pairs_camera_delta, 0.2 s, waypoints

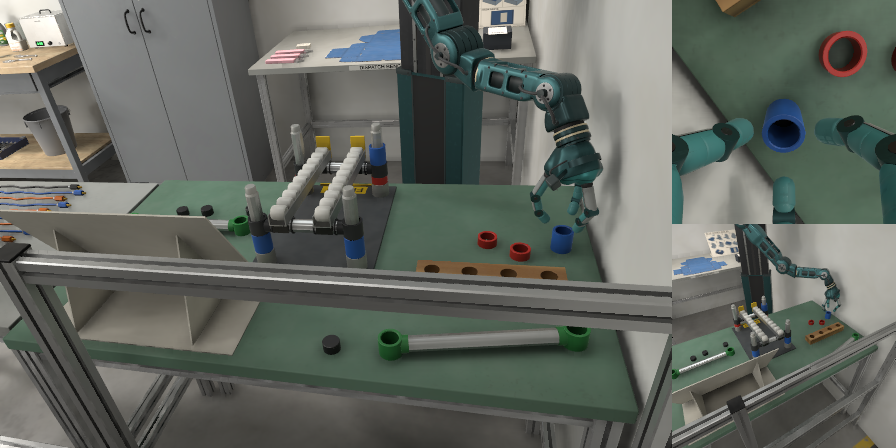R 451 -15 1009, 11 83 55, -30 -50 81, 53, tips 0 -35 153, 30 18 153, -30 17 153. Base. Camera 664, -11 -83 -54

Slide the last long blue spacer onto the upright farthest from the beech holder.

position x=+4 y=+23 z=+15 rotation rx=-0.2 ry=+0.1 rz=-0.1 grip=-1 thumb thumb_x=+0 thumb_y=+2 thumb_z=+0 index index_x=-1 index_y=-1 index_z=+0 middle middle_x=+2 middle_y=+0 middle_z=+0
